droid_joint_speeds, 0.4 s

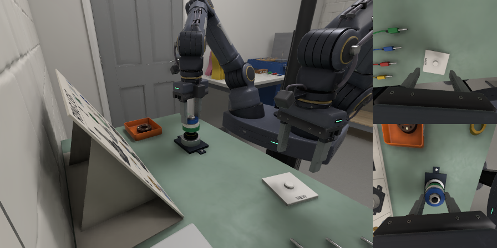R joints 1 32 26 96 -34 68 -50, 464 -118 983, 0 0 -100, -100 0 0, 49. L joints -11 22 -4 102 -22 61 -2, 444 204 980, 0 0 -100, -35 -94 0, 75. Torso joints 504. Base. Camera 875 302 1223, -62 -67 -41, -73 68 0

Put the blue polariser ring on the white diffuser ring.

[0.00, 0.02, -0.01, 0.01, -0.01, -0.03, 0.01, 0.61, 0.00, 0.00, 0.00, 0.00, 0.00, 0.00, 0.00, 0.32, 0.000, 0.000, 0.000, 0.000]
